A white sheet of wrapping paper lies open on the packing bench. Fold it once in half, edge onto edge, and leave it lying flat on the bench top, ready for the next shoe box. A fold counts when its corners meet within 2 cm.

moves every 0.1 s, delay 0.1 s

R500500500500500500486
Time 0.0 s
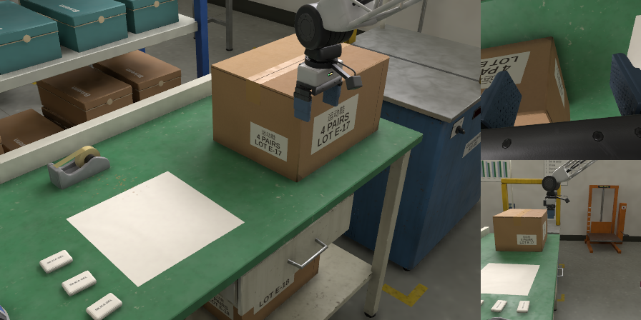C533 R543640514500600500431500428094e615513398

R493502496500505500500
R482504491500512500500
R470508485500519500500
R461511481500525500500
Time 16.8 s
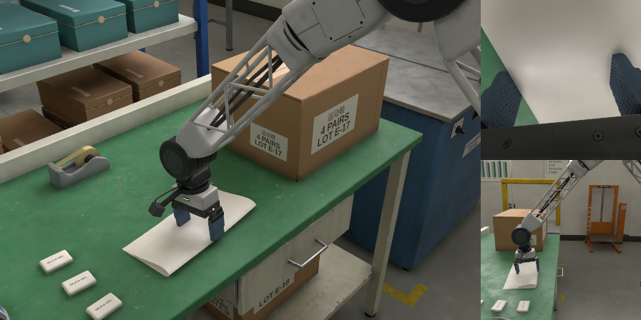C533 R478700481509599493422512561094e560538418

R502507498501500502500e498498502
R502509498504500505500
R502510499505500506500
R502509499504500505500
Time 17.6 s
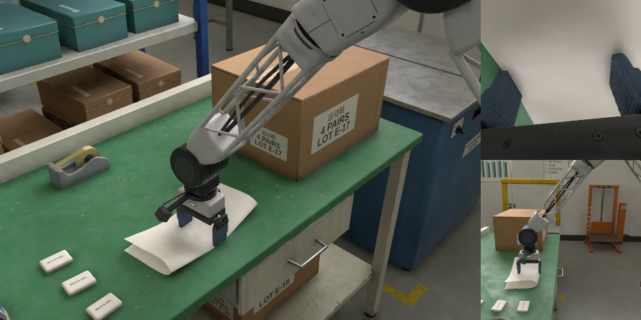C533 R479701481499600501421499562094e563535416

R509478504499500499490
R518472509500500500460
R530477517500500500460
R538487524500500500460
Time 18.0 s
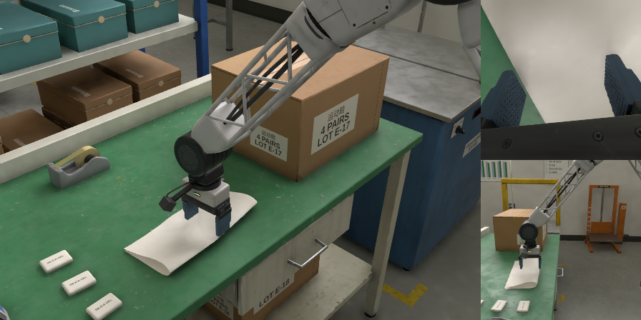C533 R483694482500600500421500562084e568531414

R543493527500500500460
R542496526500500500460
R533500522500500500460
R522503515500500499460
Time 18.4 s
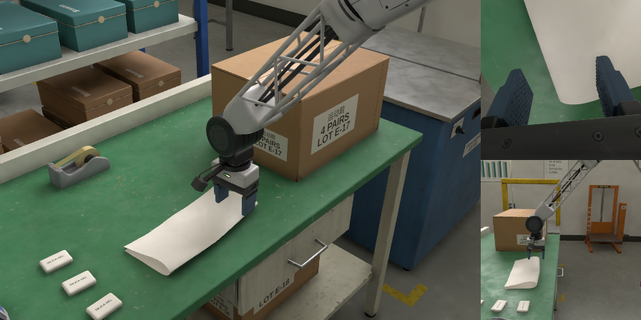C533 R500690493500600500421500562060e578528417

R511503507500500499460
R503501502500500500462
hold
R500501500
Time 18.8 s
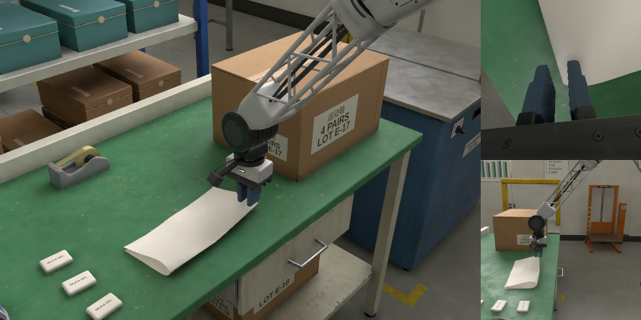C533 R505690497500600500421500562010e581528419

hold
hold
hold
R500512500
R500524500
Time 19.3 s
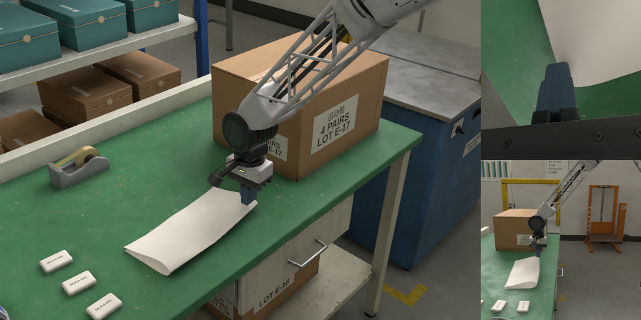C533 R506691497500600500421500562000e581528419

R500527500
R500520500
R500516500
R500512500
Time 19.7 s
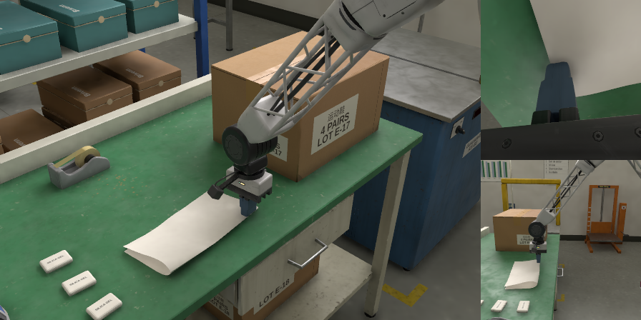C533 R506700497500600500421500562000e577532423

R500508500
R501506500
R501497500
R499487497
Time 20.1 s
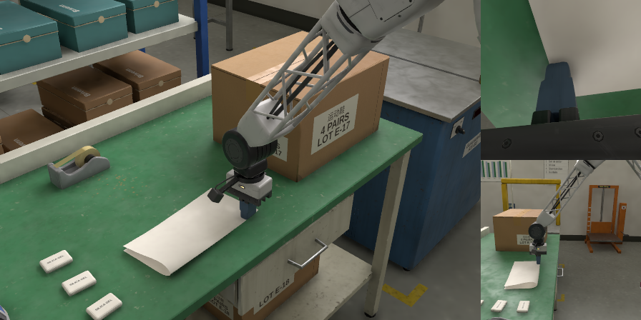C533 R505701497500600500421500562000e576532424

R490478487
R479475475
R468478461
R461483451
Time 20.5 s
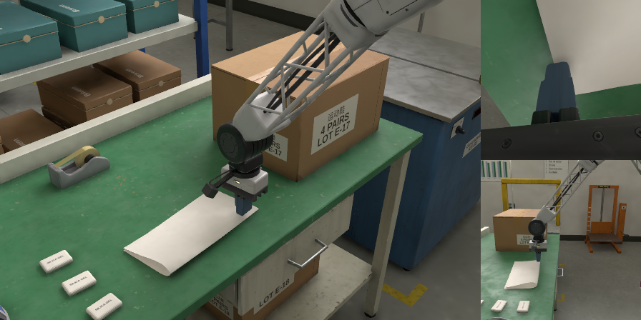C533 R501694492500600500421500562000e577529418

R457490445
R457493445
R457498446
R459502449
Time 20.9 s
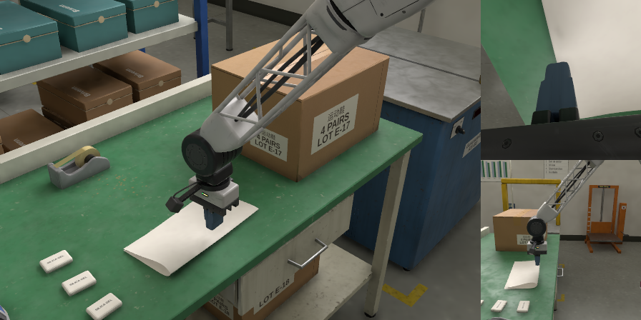C533 R484689470500600500421500562000e572526405

R467508458
R476512470
R487518484
R495521495
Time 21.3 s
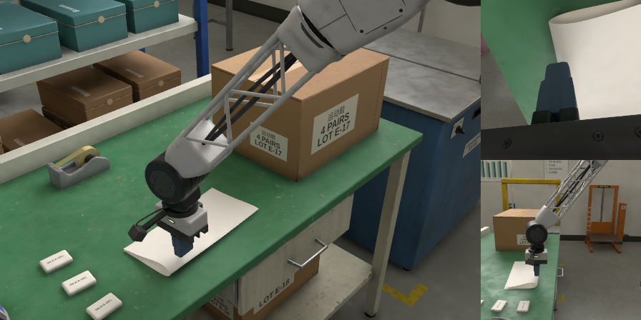C533 R470691452500600500421500562000e565528399

R500522500
R500520500
R500516500
R500511500
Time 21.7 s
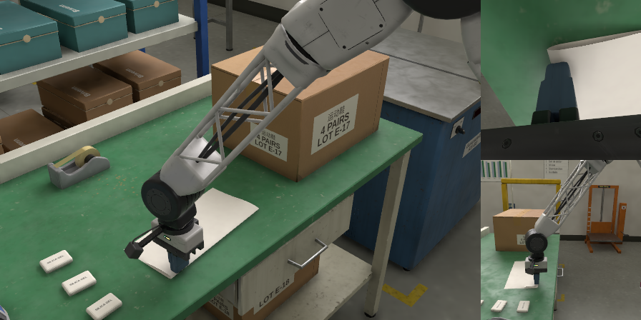C533 R469700451500600500421500562000e559532400

R501508500
hold
hold
R501494500
R502478500500500499540
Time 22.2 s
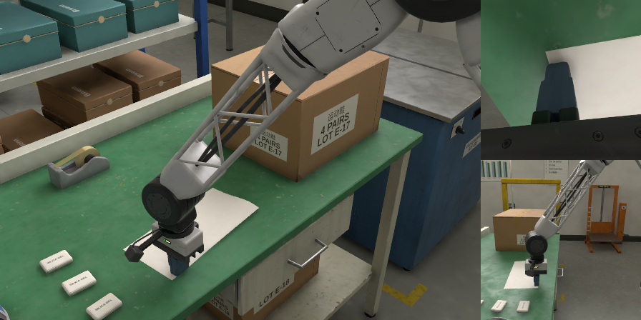C533 R469701451500600500421500562000e559533401

R504460497500500500540
R509452492500500500540
R517451486500500500540
R523454482500500500540
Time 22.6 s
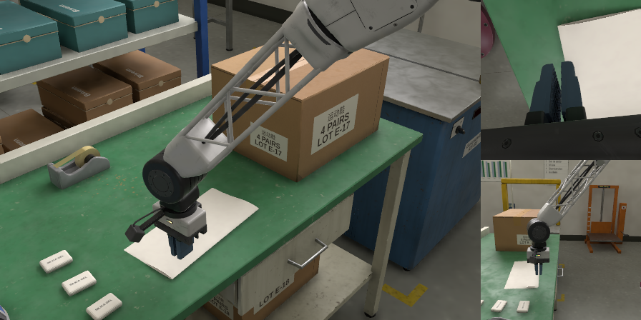C533 R472685448500600500421500562013e567526396

R526461480500500500540
R526470480500500500540e533478479
R521480483499500499540
R514489488499500499530
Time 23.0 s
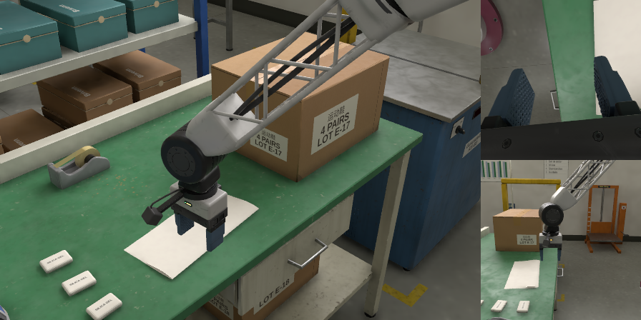C533 R483670440499600500421499562071e584516386

R507496494
R502499498500500500500
R500500500
hold
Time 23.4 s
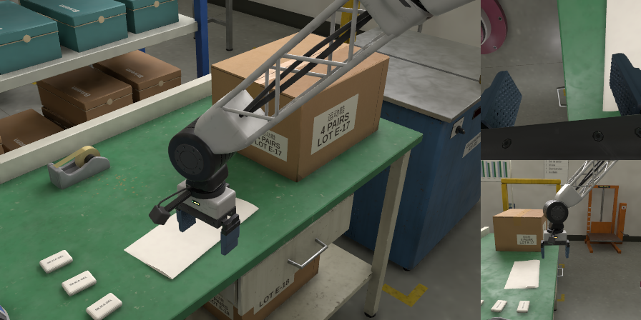C533 R485668438500600500421500562094e588513383

hold
hold
hold
hold
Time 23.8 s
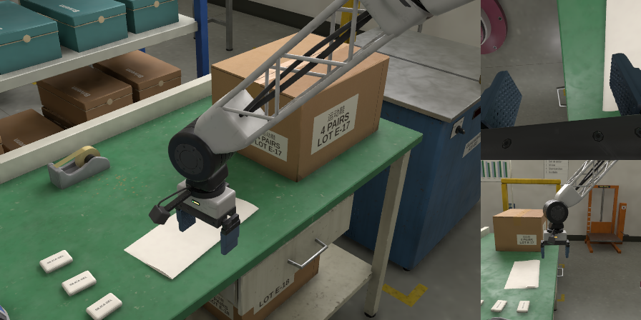C533 R485668438500600500421500562094e588513383

hold
hold
hold
hold
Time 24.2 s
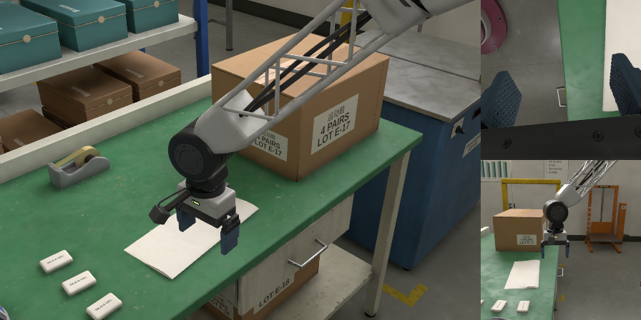C533 R485668438500600500421500562094e588513383

done
